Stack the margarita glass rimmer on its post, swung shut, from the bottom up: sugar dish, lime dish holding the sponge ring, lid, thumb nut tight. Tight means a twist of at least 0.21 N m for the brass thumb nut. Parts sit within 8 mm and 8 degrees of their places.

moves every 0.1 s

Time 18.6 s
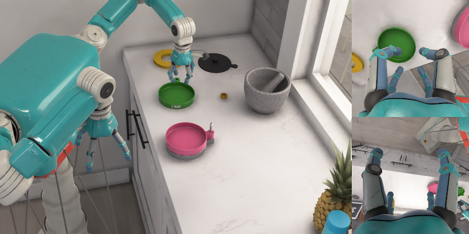C541 R462732481499600500535500594126t500427623i572500623m500572623r428500623e415706433 L515785635500600499557499418051t500533623i532500623m500468623r467500623e472722694

L498506517500488500500t500502500i502500501m500498501r499500500 B500500500
L498515534500476500500
L498521549500466500500i502500500m500498500
L496524557500460500500
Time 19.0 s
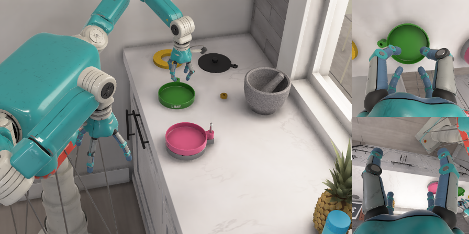C541 R462732481499600500535500594126t500427623i572500623m500572623r428500623e416706433 L514792651500600499584500446055t500534623i534500623m500466623r466500623e464718697

L495524558501459499500
R499499500 L496523553501463499500
L498520537501472500500
L499517521500481500500
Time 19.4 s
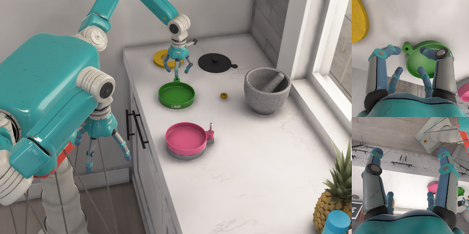C541 R462732481500600500535500594126t500427623i572500623m500572623r428500623e416706433 L512803670500600500600500492055t500535623i534500623m500466623r466500623e455713698

L499510509500490500500
L499503503500496500500
hold
hold
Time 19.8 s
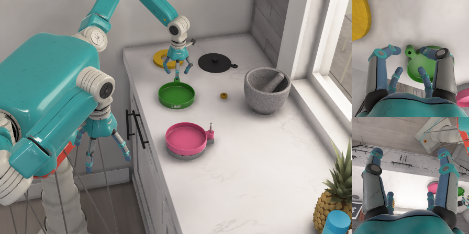C541 R461732481500600500535500594126t500427623i572500623m500572623r428500623e415706433 L512805671500600500600500499055t500535623i534500623m500466623r466500623e455713698

L499512499
L498525499501499500500
L499527499
L499519500
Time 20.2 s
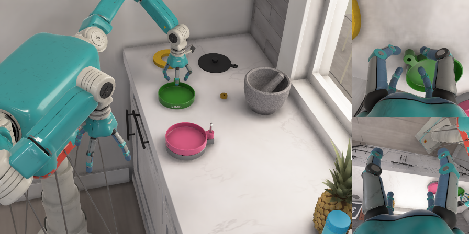C541 R462732481500600500535500594126t500427623i572500623m500572623r428500623e415706433 L511814671500600500600500500055t500535623i534500623m500466623r466500623e459717698

L499509500
L499502500
hold
hold
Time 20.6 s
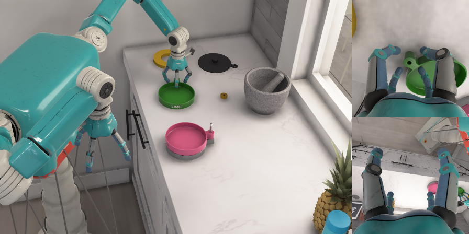C541 R462732481500600500535500594126t500427623i572500623m500572623r428500623e415706433 L511816671500600501600500500055t500535623i534500623m500466623r466500623e460719698

Lt500491500i492500500m500508500r509500500
L500499500499501500500t500488500i489500500m500512500r513500500
L500500500t500488500i488500500m500512500r513500500
L500500500t500488500i488500500m500512500r513500500
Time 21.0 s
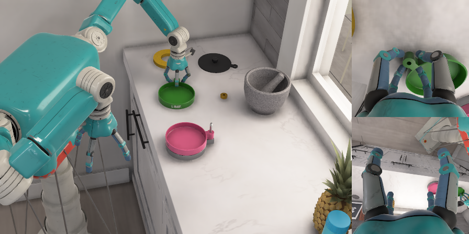C541 R462732481500600500535500594126t500427623i572500623m500572623r428500623e415706433 L511817671500600500600500499033t500522623i524500623m500477623r478500624e460719698

L500500500t500488500i488500500m500512500r512500500
L500498500t500495500i494500500m500508500r501500499
L499487500i501500499m500506500
L499476500t500489494i482500491m500514492r519500490
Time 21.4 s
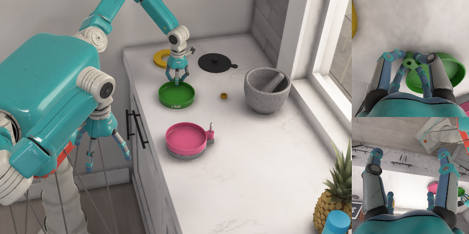C541 R462732481499600500535500594126t500427623i572500623m500572623r428500623e415706433 L511813671500600500600500499021t500517624i522500624m500483624r479500624e460718698

L500467500t500479488i470500482m500526483r533500481
L499467500t500473481i461500472m500534472r541500471
L499478500t500474482i460500471m500532474r538500472
Li458500471m500529478r533500476
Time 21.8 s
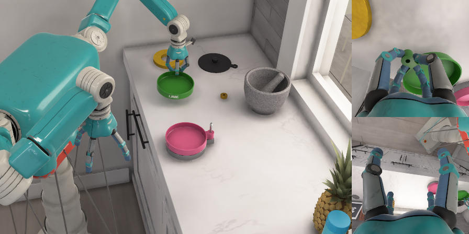C541 R461732481500600500535500594126t500427623i572500623m500572623r428500623e415706433 L511803671500600500600500499012t500514623i525500625m500489620r487500622e455713698

Lm501527480r531500477
Lm501525482r529501479
L500497498i456501470m502525483r528501480
L504494485500506500500i456501469m502525483r528501480
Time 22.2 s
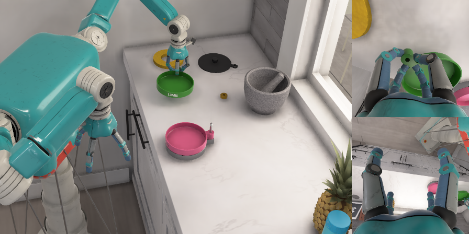C541 R461732481500600500535500594126t500427623i572500623m500572623r428500623e415706433 L512803670500600500600500498012t500514623i526500625m500489620r488500622e455713698

L509491468499513499500i456501469m503525482r528501480
L514489453499519499500t501475483i456501469m503525482r528502480
L516487444499522500500t501475482i456502468m504525482r528502480
L517485440499524500500t501475482i456502468m504524482r528502480
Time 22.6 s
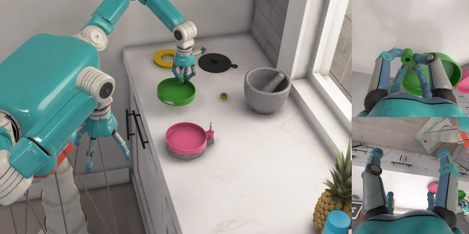C541 R462732481500600500535500594126t500427623i572500623m500572623r428500623e415706433 L518799649500600499595499469012t500514623i526500625m500489620r488500622e465721697

L518485440499524499500t501475482i456502468m505524482r528502480e543525481
L518485439498524499500t501475482i456502468m505524483r527502481
L517484439498524500500t501475482i456502468m505524483r527503481
L517485440499524500500t501475482i456502468m506524483r527503482
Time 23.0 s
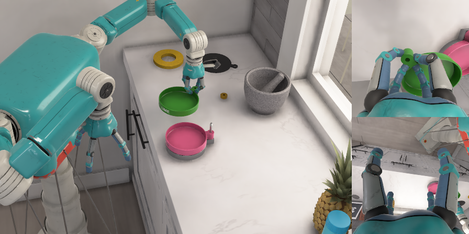C541 R462732481500600500535500594126t500427623i572500623m500572623r428500623e415706433 L527793623500600497578498437012t500514623i526500625m500489620r488500622e484731687

L517485440499524500500t502475482i456502467m506523483r526503482
L517485439498524500500t502475482i456502467m506523484r526503483
L517485440498524500500t502475482i456503467m507523484r526503483
L516487443499523500500t502475482i456503467m507523484r525503483
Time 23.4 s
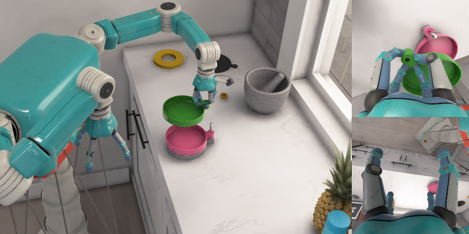C541 R462732481500600500535500594126t500427623i572500623m500572623r428500623e415706433 L536787597499600496550497414012t500514623i526500625m500489620r488500622e502738667

L514489449499520499500t502475482i456503467m507523485r525503484
L510493462499515499500t502475482i455503466m507522485r524503484
L506497476499510500500t502475482i455503466m508522485r524504484
L502499489499505500500t502475482i455503466m508522485r524504485
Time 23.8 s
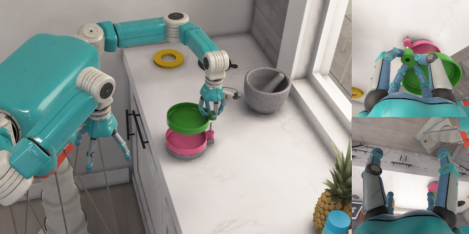C541 R462732481500600500535500594126t500427623i572500623m500572623r428500623e415706433 L540785582498600495532496405012t500514623i526500625m500489620r488500622e509739650

R499498501 L500499497499502500500t502474482i455503466m508522485r523504485
L499499500t502474482i455503466m509522486r523504486
L499498500500500500500t502474482i455503466m509521486r522504486
Lt502474482i455503466m509521486r522504487
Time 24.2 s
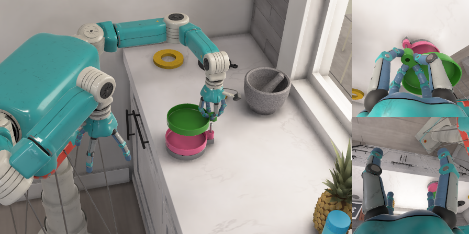C541 R462732481499600500535500594126t500427623i572500623m500572623r428500623e415706433 L541786582498600495531496405012t500514623i526500625m500489621r487500622e509740650

Lt502474482i455503465m510521486r522504487
Lt502474481i455503465m510521486r521505487
Lt502474481i455503464m510521486r521505487
Lt503474482i455503465m510520487r521505488
L499497501t503474482i455504465m511520487r520505488
Lt503474481i455504464m511520487r520505488
Lt503474481i455504464m511520487r520505488
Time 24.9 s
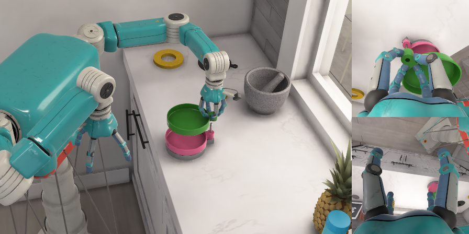C541 R462732481499600500535500594126t500427623i572500623m500572623r428500623e415706433 L541786582498600495531496405012t500514623i525500625m500489621r487500622e509739650

Lt503474481i455504464m511520487r519506489
Lt503474481i455504464m511519487r519506489
L498502502501499500500t503474481i455504464m511519487r519506489
L495510505503496500500t503474481i455504463m511519487r519506489
L495514505503496500500t503474482i455504464m511519488r519506490
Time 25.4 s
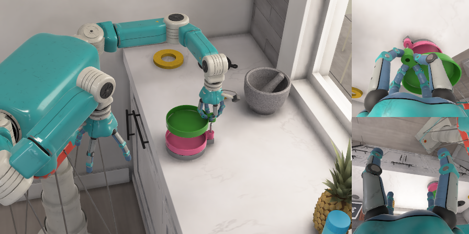C541 R462732481499600500535500594126t500427623i572500623m500572623r428500623e415706433 L539789583499600498534498406012t500514623i525500625m500489621r487500623e509740650

L497514503t503474482i455504464m511519488r519506490
L499511501t503474481i455504464m511519488r519506489
L499509500t503474482i455504464m511519488r519507489
L499506500t503474482i455504464m511519488r519507489
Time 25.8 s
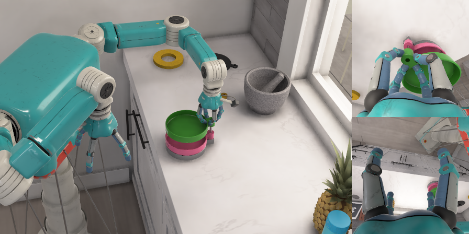C541 R462732481499600500535500594126t500427623i572500623m500572623r428500623e415706433 L539794584499600498535499406012t500514623i525500625m500489621r487500623e509743650

Lt503474482i455504464m511519488r519507489
Lt503474482i455504464m511519488r519507489
Lt503474482i455504464m511519488r519507489
Lt503474481i455504464m511519488r519507489
L499503501t503474481i455504463m511519488r519508489
L499513501t503474481i455504463m511519488r519508489
